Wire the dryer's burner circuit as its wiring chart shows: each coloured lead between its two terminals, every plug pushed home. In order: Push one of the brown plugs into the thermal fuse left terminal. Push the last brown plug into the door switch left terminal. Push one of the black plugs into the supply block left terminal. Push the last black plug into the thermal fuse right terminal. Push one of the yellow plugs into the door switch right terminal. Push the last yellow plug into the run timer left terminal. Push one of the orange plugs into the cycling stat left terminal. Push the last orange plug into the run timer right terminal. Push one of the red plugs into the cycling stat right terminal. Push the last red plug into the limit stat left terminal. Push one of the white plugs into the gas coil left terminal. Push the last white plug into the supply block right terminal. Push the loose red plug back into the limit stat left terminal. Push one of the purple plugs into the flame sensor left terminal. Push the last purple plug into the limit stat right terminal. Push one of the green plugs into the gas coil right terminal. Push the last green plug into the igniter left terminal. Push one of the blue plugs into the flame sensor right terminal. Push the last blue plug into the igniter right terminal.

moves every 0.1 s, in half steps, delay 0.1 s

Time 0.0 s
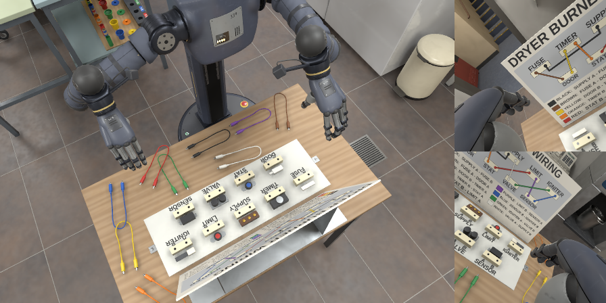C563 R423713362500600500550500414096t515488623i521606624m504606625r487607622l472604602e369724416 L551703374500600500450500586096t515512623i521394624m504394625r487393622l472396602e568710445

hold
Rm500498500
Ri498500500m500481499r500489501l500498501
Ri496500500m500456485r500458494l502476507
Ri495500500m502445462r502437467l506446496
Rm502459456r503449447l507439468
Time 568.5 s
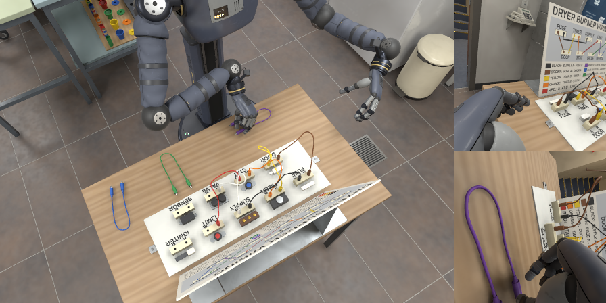C563 R500778415468584456582501443010t515529625i515565626m506543574r490540566l478539559e431733401 L594749420424559473473509596096t515512623i521394624m504394625r487393622l472396602e582744519

R498514501
R498512501
R498508501
hold
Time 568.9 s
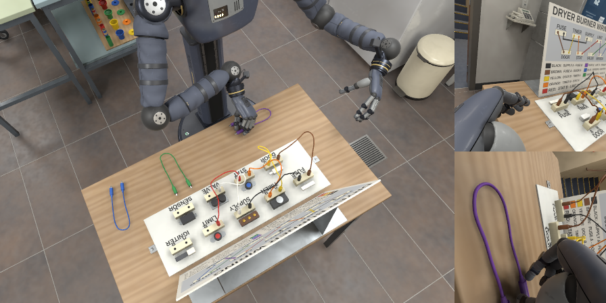C563 R500781415469584455582500443010t515529624i515565626m506543574r490540566l478539559e430733401 L593749420424559473473509596096t515512623i521394624m504394625r487393622l472396602e582744519

hold
R500506500
R501506502e503498496
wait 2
R498506501t501505500i501496500
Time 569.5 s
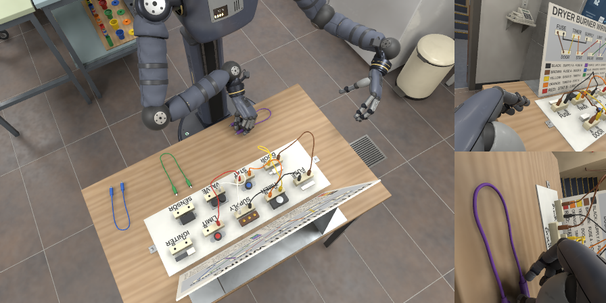C563 R500781415469584455582500442010t514529624i515564625m506543574r490540566l478539559e431733401 L593749420424559473473509596096t515512623i521394624m504394625r487393622l472396602e582744519

Ri501495500
Rt501506500i501494500
Rt501506500i501493500
Rt500505500i501492500
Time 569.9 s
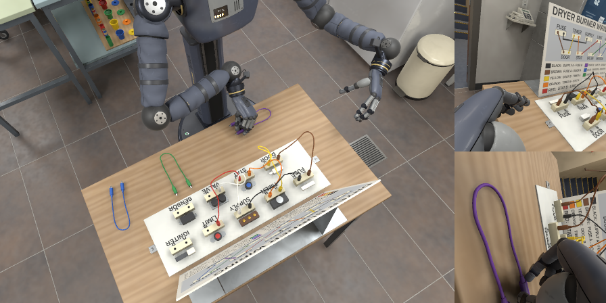C563 R500780415469584455582499442004t515534625i515563626m506543574r490540566l478539559e431733401 L593749420424559473473509596096t515512623i521394624m504394625r487393622l472396602e582744519

Rt500505500i501491499
Rt500501500i501491499
Rt501505498i502489497m500500499r500500499
Rt501507497i502488496m500500497r500500497l501501498
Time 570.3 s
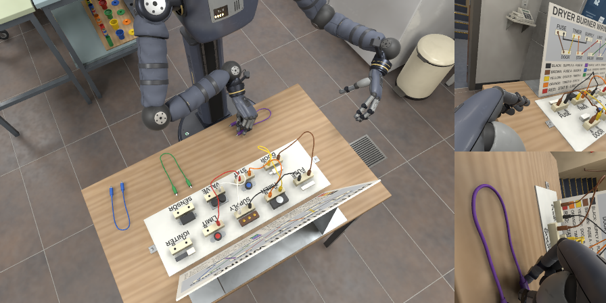C563 R500780415469584455582499443000t515536625i515560628m506543574r490540566l478539559e431733401 L594749420424559473473509596096t515512623i521394624m504394625r487393622l472396602e582744519

Rt501509497i502487496
Ri502486496m500500497r500500497l501501497
Rt501508498m500500497r500500497
Rm500500497l500500498
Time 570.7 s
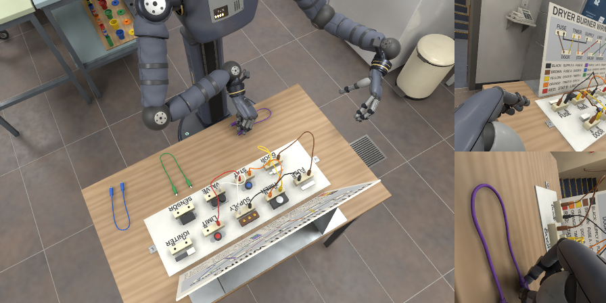C563 R500780415469584455582499443000t515538624i515559627m506543570r490540562l479540556e431733401 L594749420424559473473509596096t515512623i521394624m504394625r487393622l472396602e582744519

R496504502m500500497r500500497l500500498
R496500502
R496494500i502487496m500501498r500501498l500501498
R496490497
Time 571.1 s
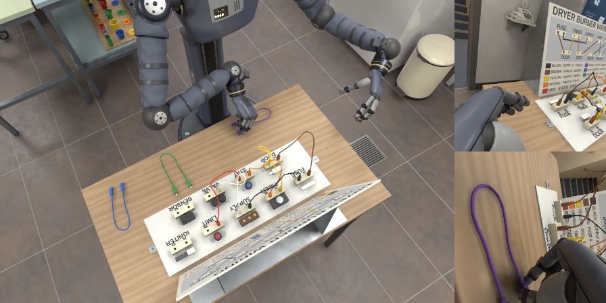C563 R500780415469584456582500443000t515537625i516558627m506544567r490540559l479540554e431733401 L593749420424559473473509596096t515512623i521394624m504394625r487393622l472396602e582744519

R497488495t501507498i501492497r500502499
R497490495i501492498r500501501
R498494496m500499501l500500501
Rt502507498
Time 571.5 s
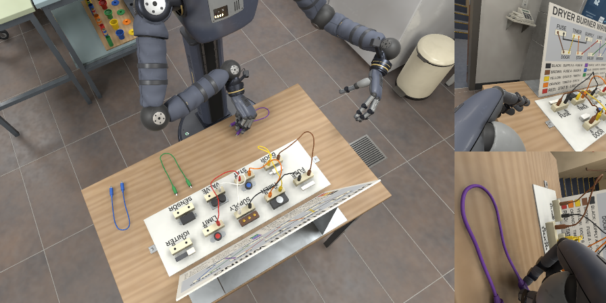C563 R499778414468584456582501443000t515536625i516557627m506544566r490542559l478541553e430732400 L593749420424559473473509596096t515512623i521394624m504394625r487393622l472396602e582744519

R500498500
hold
R501500497
R498500487499496498500
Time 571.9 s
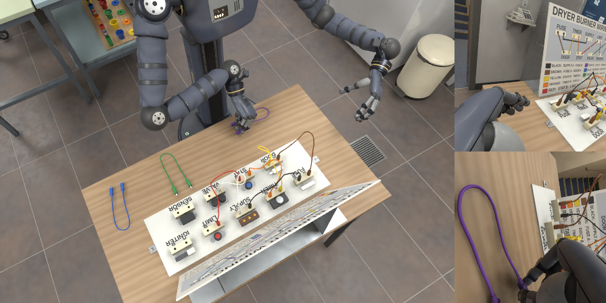C563 R499778414468584456582501443000t515536625i516557627m506543567r490542560l478541554e430732400 L593749420424559473473509596096t515512623i521394624m504394625r487393622l472396602e582744519

R497500475498494496500
R493498461496490495500
R490498452495488494500
R488498448495486494500e452458479
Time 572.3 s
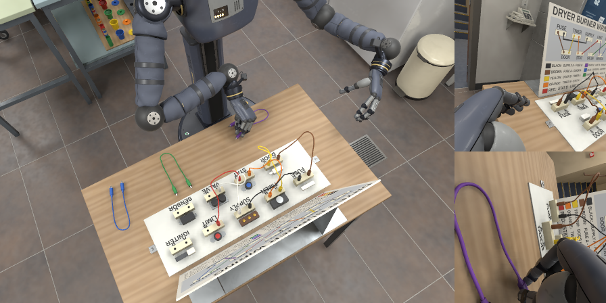C563 R499778407473584452585497447000t515536625i516557627m506543567r490542560l478541554e423727397 L594749420424559473473509596096t515512623i521394624m504394625r487393622l472396602e582744519

R488498448495486494500
R490498447495486494500
R492498446495486494500
R493498444495486494500
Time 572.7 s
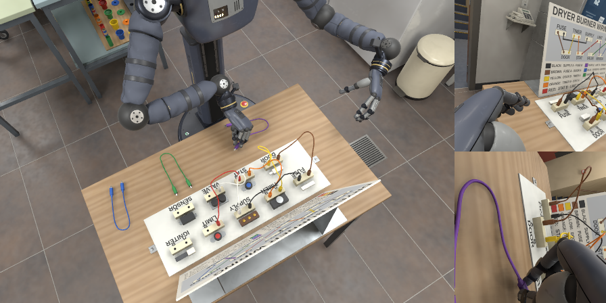C563 R497777394483582446590491458000t515536625i516557627m506543567r490542560l478541554e413719394 L593749420424559473473509596096t515512623i521394624m504394625r487393622l472396602e582744519

R495498443495486494500
R496498444495486494500
R496500451495486494500
R495504456496490495500
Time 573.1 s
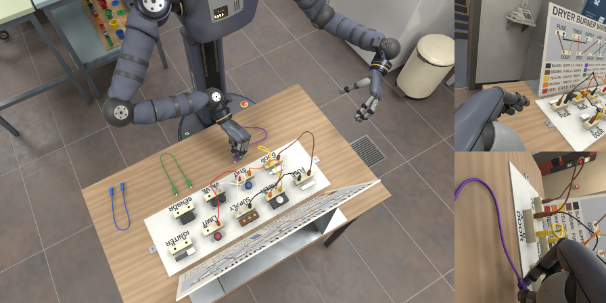C563 R496777384491581442593486466000t515536625i516557627m506543567r490542560l478541554e405712394 L593749420424559473473509596096t515512623i521394624m504394625r487393622l472396602e582744519

R493506463498494496500e484480499
R494504469
R496502478499498498500
R497502484499498498500
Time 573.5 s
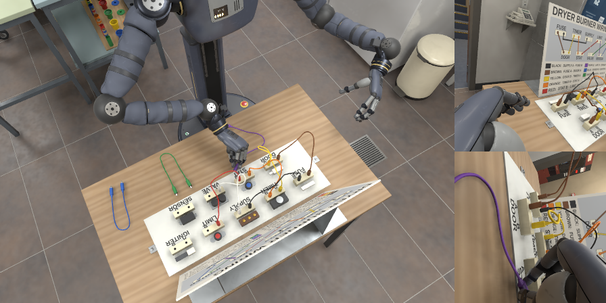C563 R495778376495580441594484470000t515536625i516557627m506543567r490542560l478541554e402709394 L593749420424559473473509596096t515512623i521394624m504394625r487393622l472396602e582744519

R497502490
R499502494
hold
hold
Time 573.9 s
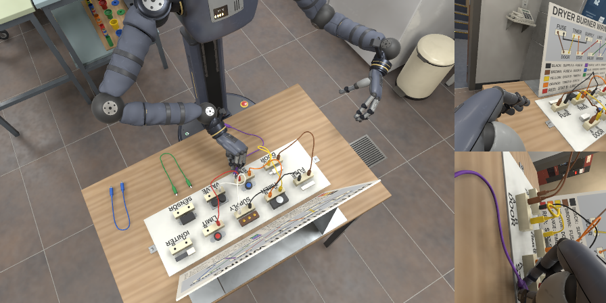C563 R495778374496580440594483471000t515536625i516557627m506543567r490542560l478541554e402709394 L593749420424559473473509596096t515512623i521394624m504394625r487393622l472396602e582744519

hold
R499502503
R498504505
R498504505
R499504503
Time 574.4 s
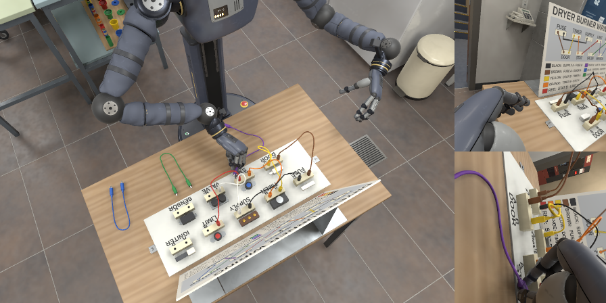C563 R495779375496580440594483471000t515536625i516557627m506543567r490542560l478541554e402709394 L593749420424559473473509596096t515512623i521394624m504394625r487393622l472396602e582744519

hold
R498502501
hold
hold
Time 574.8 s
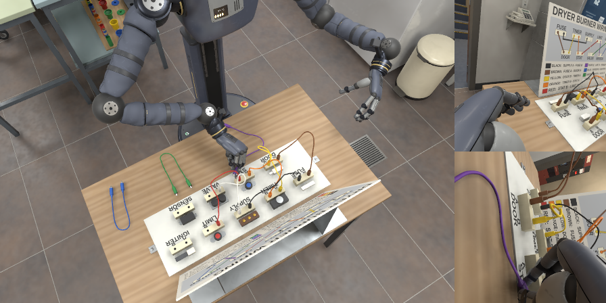C563 R494779375496580440594483471000t515536625i516557627m506543567r490542560l478541554e402710394 L593749420424559473473509596096t515512623i521394624m504394625r487393622l472396602e582744519

Rt502506498i501494498m500500501
Rt500502500i500498500m500500501
Rt500499500i500501500m500500499
Rt500498500i500502500m500500499
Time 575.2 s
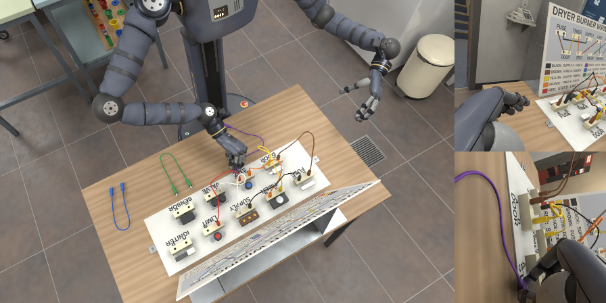C563 R494779375496580440594483471000t515536625i516558627m506543568r490542560l478541554e402710394 L593749420424559473473509596096t515512623i521394624m504394625r487393622l472396602e582744519

Rt500496500i499503500
Rt500496500i499504500
Rt500495500i499505499m500500502r500500502l500499502
Rt500499500i500503499m500499504l501498503
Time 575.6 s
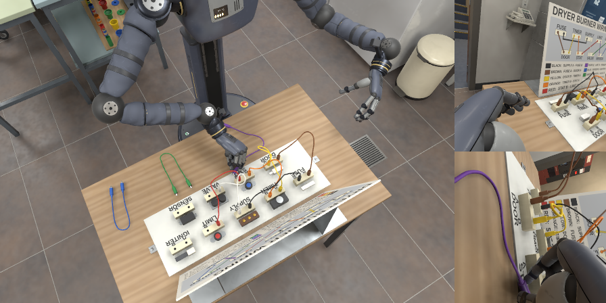C563 R494779375496580440594483471007t515531625i515562627m506544567r490542560l478540555e402710394 L593749420424559473473509596096t515512623i521394624m504394625r487393622l472396602e582744519

Rt500501499i500501499
Ri500499499m500499503r500500502l501499503
Rm500500502r500500502
Rm500500502r500500502
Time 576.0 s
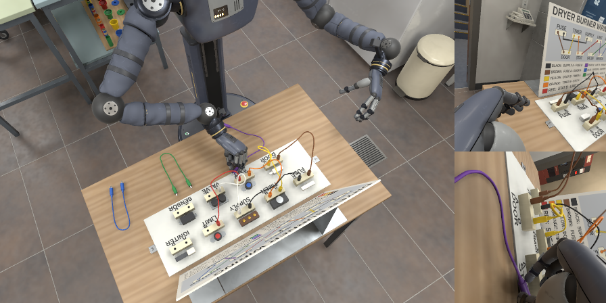C563 R494779375496580440594483471005t515532624i515562625m507543573r490542564l479539559e402710394 L593749420424559473473509596096t515512623i521394624m504394625r487393622l472396602e582744519

Rm500501502r500500502
Rr500499501l500501501
Rr500499501
Rr500499501
R501502502
R501504502
R501504502
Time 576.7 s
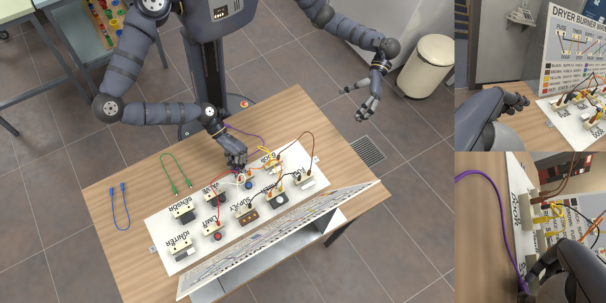C563 R495780375496580440594483471005t515532624i515562625m507543574r490541566l479539560e402710394 L593749420424559473473509596096t515512623i521394624m504394625r487393622l472396602e582744519

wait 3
R500502500
hold
Rt501501500
Rt502500501
hold
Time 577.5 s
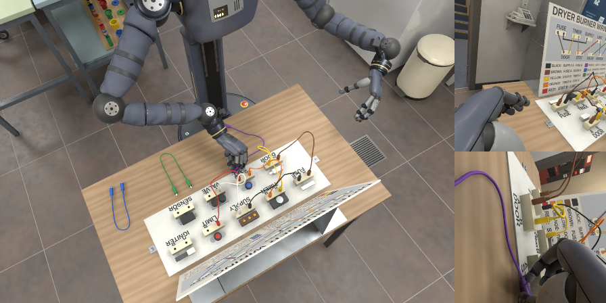C563 R495780375496580440594483471005t514532624i515562625m507543574r490541566l479539560e402710394 L593749420424559473473509596096t515512623i521394624m504394625r487393622l472396602e582744519

Rt502500501
hold
hold
Rt503500500
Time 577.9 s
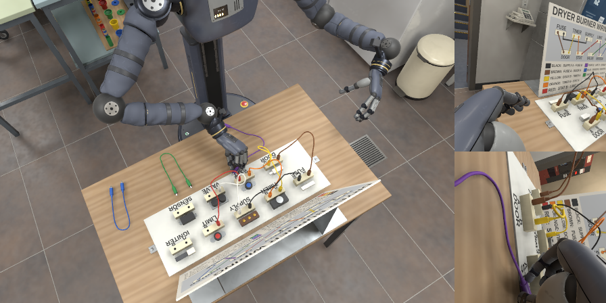C563 R495780375496580440594483471005t514533625i515562625m507543574r490541566l479539560e402710394 L593749420424559473473509596096t515512623i521394624m504394625r487393622l472396602e582744519

Rt502506499i500497500
Rt501507499i500496500
hold
Rt500501499
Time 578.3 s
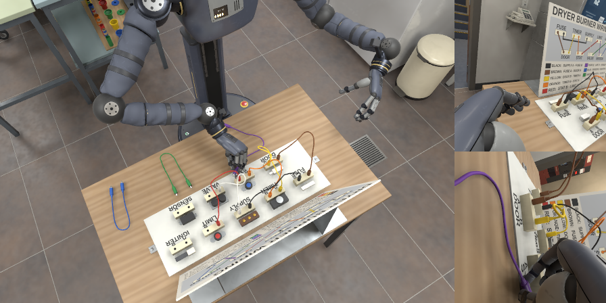C563 R495780375496580440594483471000t514536624i515560626m507543574r490541566l479539560e402710394 L593749420424559473473509596096t515512623i521394624m504394625r487393622l472396602e582744519

Rt501505498i501493497m500500498r500500499l500500498
Rt501506498m500500497r500500497
Rt501504499i500496499m500500497l500500497
Rt501503499i500498499m500500497r500500497
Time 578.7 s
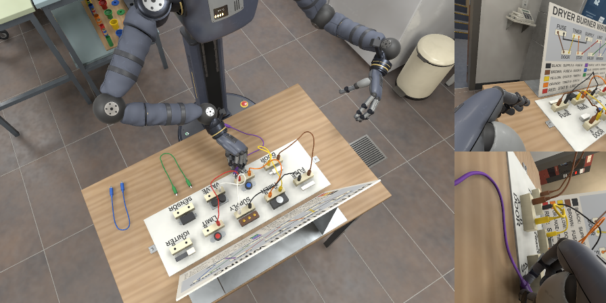C563 R495780375496580440594483471000t514536624i516559625m507544571r490541563l479539557e402710394 L593749420424559473473509596096t515512623i521394624m504394625r487393622l472396602e582744519

Rm500500497r500500497l500500498
Rr500501498l500501498
hold
hold
Rt501502500i500499500
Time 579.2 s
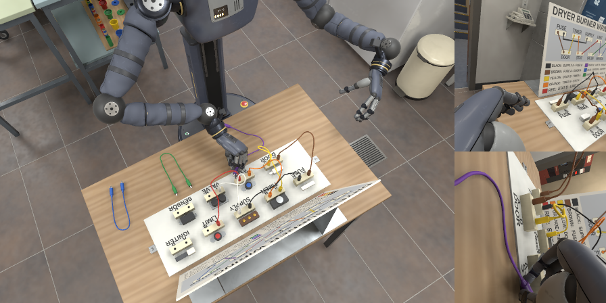C563 R495780375496580440594483471001t514536624i516560625m507544568r490541561l478540555e402710394 L593749420424559473473509596096t515512623i521394624m504394625r487393622l472396602e582744519

Rt500499500i500499500r500499500l500499501
Ri500501500
hold
hold
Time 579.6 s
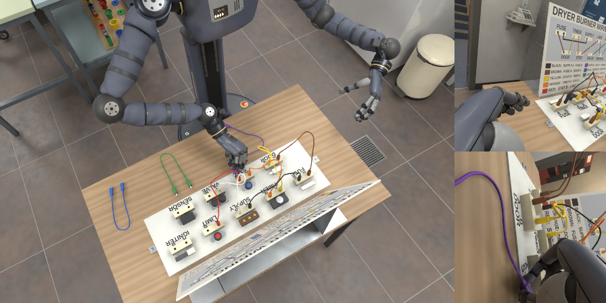C563 R495780375496580440594483471002t514535624i516560625m507544568r490540561l478540556e402710394 L593749420424559473473509596096t515512623i521394624m504394625r487393622l472396602e582744519

Ri500499500
Ri500499500
R500500500496500502500
R500500500490504503500t500501500
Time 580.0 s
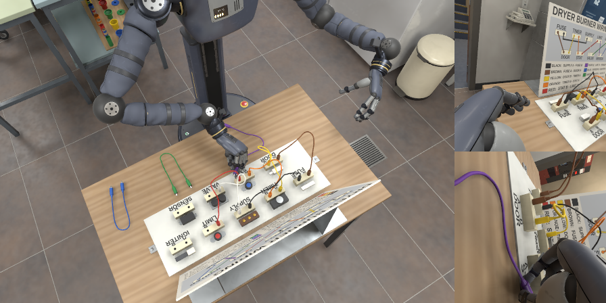C563 R495780375496580440594483471002t514535624i516561625m507544568r490540561l478539556e402710394 L593749420424559473473509596096t515512623i521394624m504394625r487393622l472396602e582744519

R501502502487506504500
R502502504487506504500
R502502504485506505500
R501502502485506505500
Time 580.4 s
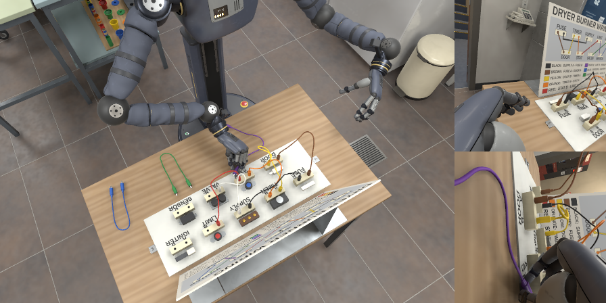C563 R495780375491574433594483469002t514535624i516561625m507544568r490540561l478539556e406714395 L593749420424559473473509596096t515512623i521394624m504394625r487393622l472396602e582744519

R503500501485506505500i500499499
R502500504487506504500
R502500504488504503500
hold
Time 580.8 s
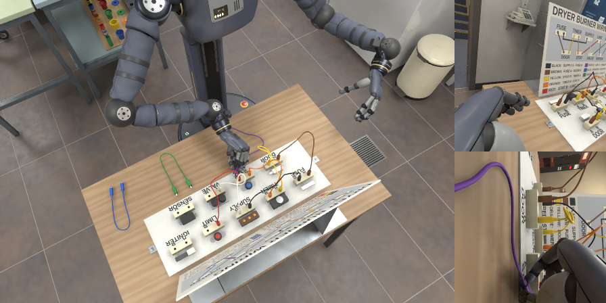C563 R495780376486566426593483467002t514535624i516560624m507544568r490540561l478539556e409718395 L593749420424559473473509596096t515512623i521394624m504394625r487393622l472396602e582744519

hold
Rt501501500
hold
Rt501503499i500500501m499500505r500500505l501500503
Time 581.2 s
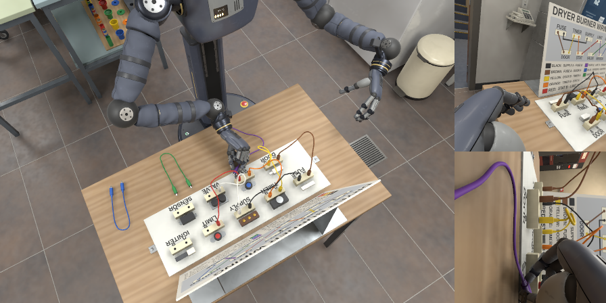C563 R495780376485565425593483467002t514535624i516560624m507544568r490540561l478539556e409718395 L593749420424559473473509596096t515512623i521394624m504394625r487393622l472396602e582744519

Rt501504499m500500503r500500503l501500502
Ri500499500m500500501r500501500l501500500
Rt500503500i500496499m500500498
Rm500500498l500500498
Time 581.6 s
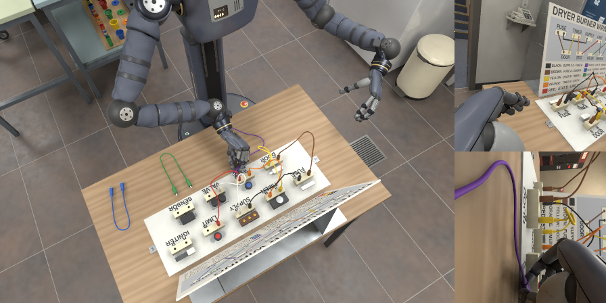C563 R495780376485565425593483467000t515537624i516561625m507543571r490541563l479539557e409718395 L593749420424559473473509596096t515512623i521394624m504394625r487393622l472396602e582744519

Rm500500498r500500498l500501498
Rt500504499
Ri501497499
hold
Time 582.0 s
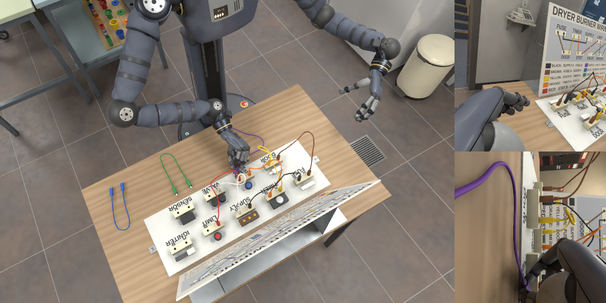C563 R495780376485565425593483467000t515537624i516560625m507544569r490541561l479540555e409718395 L593749420424559473473509596096t515512623i521394624m504394625r487393622l472396602e582744519

R498494501502502499500
R494482505505502496500e493488495
R484474503511504490500
R469474499517506485500
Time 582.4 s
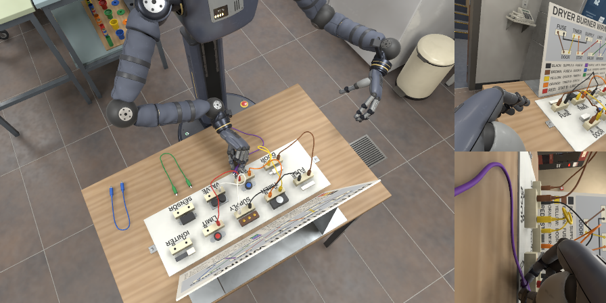C563 R494778376486567427592481465000t515537624i516560625m507543569r490541560l479540555e407716394 L593749420424559473473508596096t515512623i521394624m504394625r487393622l472396602e582744519

R459478497522508481500
R455478499523510478500
R455478499523510478500
R456476497521510479500
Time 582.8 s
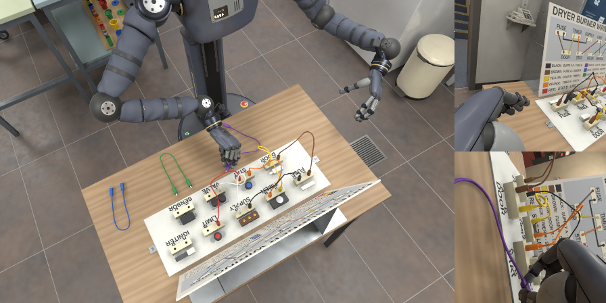C563 R486773376492579439586475456000t515537624i516560625m507543569r490541560l479540555e394708398 L593749420424559473473509596096t515512623i521394624m504394625r487393622l472396602e582744519

R459478493521508479500
R463484487523508478500
R463488478524510480500
R463490473524510480500
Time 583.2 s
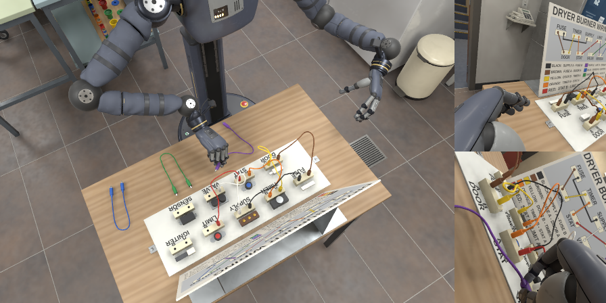C563 R477770375502588453579470446000t515537624i516560625m507543569r490541560l479540555e382700403 L593749420424559473473509596096t515512623i521394624m504394625r487393622l472396602e582744519

R463488473521508479500
R462490476521508479500
R462490476523508478500
R466490474523508478500
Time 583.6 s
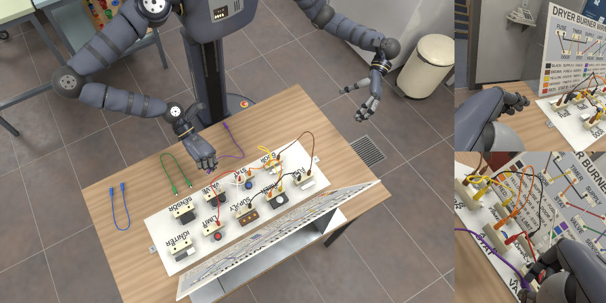C563 R470768370514594468570468436000t514537624i516560625m507543569r490541560l479540555e374692409 L593749420424559473473509596096t515512623i521394624m504394625r487393622l472396602e582744519

R465490473523510478500
R466490474524510480500
R464492475522508481500
R464494475521508479500
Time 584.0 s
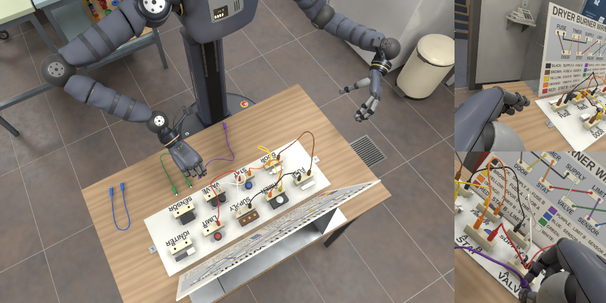C563 R463766365527595483560469426000t514537624i516560625m507543569r490541560l479540555e369686413 L593749420424559473473509596096t515512623i521394624m504394625r487393622l472396602e582744519

R465496473523510478500
R467496469523510478500
R474498468519508480500
R483500468518506482500
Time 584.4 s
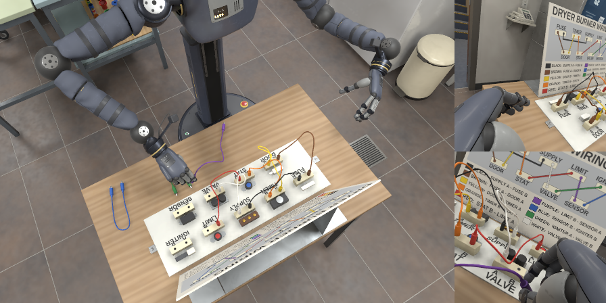C563 R456765359541591495550473418000t514537624i516560625m507543569r490541560l479540555e367684416 L593749420424559473473509596096t515512623i521394624m504394625r487393622l472396602e582744519

R491502467517506485500
R494502461519508484500t501502499
R492502455520510482500t500497501i499504501m500500502r500500503l500499502e509530496
R491502453521510479500t500501501i499500501m500500506r500499506l500499505
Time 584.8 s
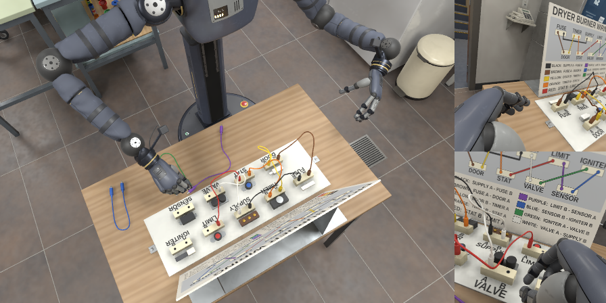C563 R455765352552585505543479412000t515541623i517558624m507543569r490541561l479540555e369688414 L593749420424559473473509596096t515512623i521394624m504394625r487393622l472396602e582744519

R487506453523510478500
R494500454519508480500t500504500i500497500
R495504462516508483500t500503500i500496500
R497510475514506487500i500496500
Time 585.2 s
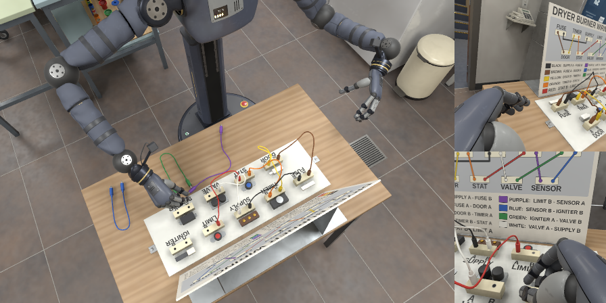C563 R453765343565575514535487407000t515542624i516557625m507543574r490540566l479539560e372694412 L593749420424559473473509596096t515512623i521394624m504394625r487393622l472396602e582744519

R497514484507504492500i500496500
R497512490503502496500i501495500
R501510493503500496500i500498499
R501508493t501507498i501494498m500500498r500500498l500500499
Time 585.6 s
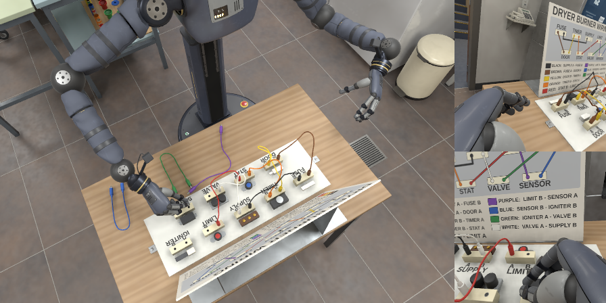C563 R453768340569570517532491406000t515542625i516554626m507543574r490540566l479539560e374698411 L593749420424559473473509596096t515512623i521394624m504394625r487393622l472396602e582744519

R501506493502502499500t501511496i502491496m500500497r500500497l500500497
Rm500500497l501500497
Rm500500497r500500497
Rt501509497i501491497m500500497r500500497l501501498
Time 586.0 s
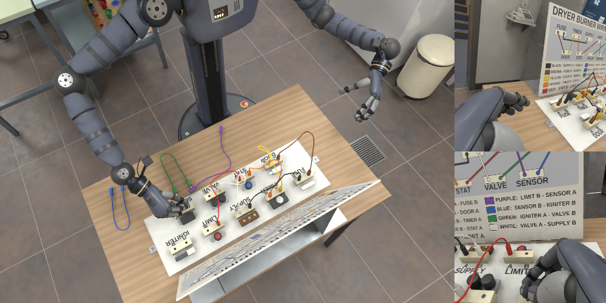C563 R453769338570569517531491405000t515544624i517554625m507543571r491540563l479539557e374699411 L593749420424559473473509596096t515512623i521394624m504394625r487393622l472396602e582744519

Rm500500497l500500498
Rm500500497r500500497l500500498
Rm500500497r500500497l500500498
Rm500500497l500501498e501490493
